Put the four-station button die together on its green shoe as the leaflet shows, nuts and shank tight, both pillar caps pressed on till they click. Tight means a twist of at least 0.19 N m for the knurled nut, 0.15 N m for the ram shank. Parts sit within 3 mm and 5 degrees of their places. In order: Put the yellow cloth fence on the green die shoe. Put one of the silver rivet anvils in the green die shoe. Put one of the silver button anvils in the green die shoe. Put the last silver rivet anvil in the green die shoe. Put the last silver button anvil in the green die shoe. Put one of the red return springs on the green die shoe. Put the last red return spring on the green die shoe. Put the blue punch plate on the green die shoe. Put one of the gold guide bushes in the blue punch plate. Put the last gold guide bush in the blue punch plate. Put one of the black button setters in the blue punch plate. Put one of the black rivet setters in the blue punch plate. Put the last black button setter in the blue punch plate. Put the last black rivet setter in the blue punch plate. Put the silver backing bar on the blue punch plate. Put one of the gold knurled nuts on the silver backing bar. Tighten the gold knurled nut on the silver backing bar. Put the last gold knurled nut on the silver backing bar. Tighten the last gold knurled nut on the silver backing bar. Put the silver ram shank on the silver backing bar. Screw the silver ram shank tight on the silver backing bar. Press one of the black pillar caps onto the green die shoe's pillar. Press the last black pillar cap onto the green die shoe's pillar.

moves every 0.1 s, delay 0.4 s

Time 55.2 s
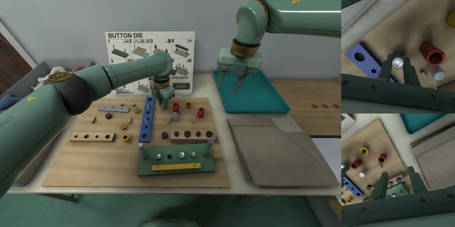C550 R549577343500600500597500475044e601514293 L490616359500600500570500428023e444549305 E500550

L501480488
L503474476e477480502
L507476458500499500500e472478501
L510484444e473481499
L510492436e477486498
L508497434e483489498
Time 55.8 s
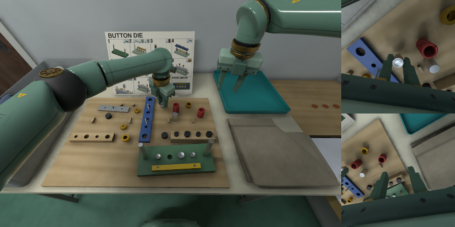C550 R549577343500600500597500475044e601514292 L491611356500600501569501428023e441547305 E500550

L508500433498499500500e490490499
L509500433
L509502435
L509504442
L506506457
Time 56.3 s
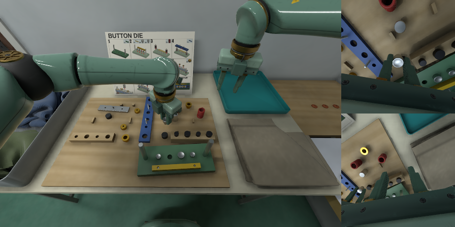C550 R550577343500600500597500475044e601514293 L496605326500600501570501429023e428538305 E500550

L503506472
L501504486
hold
hold
hold
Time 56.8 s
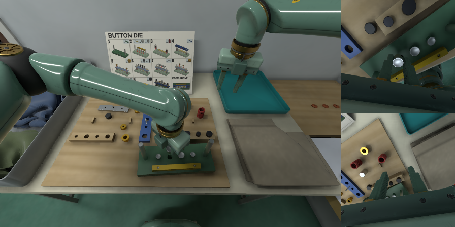C550 R549577343500600500597500475044e601514293 L500607298500600500571500429023e430535305 E500550

L500501500
L500504501
L500505501
L499504500
L499503500
L500503499
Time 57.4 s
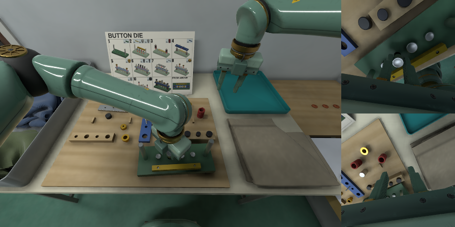C550 R549577343500600500597500475044e601514293 L500608296500600500571500429023e431536305 E500550

L500503499
L500503500
hold
hold
hold
